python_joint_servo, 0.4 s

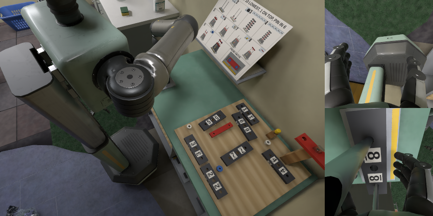R joints 88 -18 -123 69 -59 10 15, 458 123 906, 0 1 -100, -97 26 0, 79, tips 0 -56 145, 23 42 147, 0 41 147, -23 42 146. L joints -1 24 -106 22 0 11 -89, -22 362 471, -17 -12 -98, 96 -25 -13, 126, tips 0 76 145, 23 -74 147, 0 -74 147, -23 -74 147. Torso joints 859. Base. Camera -36 -481 1701, 34 38 -86, 77 -64 2
right.servo_j([1.541, -0.309, -2.150, 1.203, -1.028, 0.169, 0.257])
right.gripper.move(0.079)
right.move_thumb(0.000, -0.056, 0.145)
right.move_index(0.023, 0.042, 0.147)
right.move_middle(0.000, 0.041, 0.147)
right.move_ring(-0.023, 0.042, 0.146)
left.servo_j([-0.016, 0.423, -1.859, 0.389, 0.000, 0.186, -1.561])
left.gripper.move(0.126)
left.move_thumb(0.000, 0.076, 0.145)
left.move_index(0.023, -0.074, 0.147)
left.move_middle(0.000, -0.074, 0.147)
left.move_ring(-0.023, -0.074, 0.147)
torso.move(0.859)
base.move(0.000, 0.000, 0.000)

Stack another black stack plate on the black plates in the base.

right.servo_j([1.546, -0.307, -2.145, 1.208, -1.031, 0.170, 0.259])
right.gripper.move(0.080)
right.move_thumb(0.000, -0.052, 0.145)
right.move_index(0.023, 0.046, 0.147)
right.move_middle(0.000, 0.046, 0.147)
right.move_ring(-0.023, 0.045, 0.146)
left.servo_j([-0.016, 0.423, -1.859, 0.390, 0.000, 0.186, -1.561])
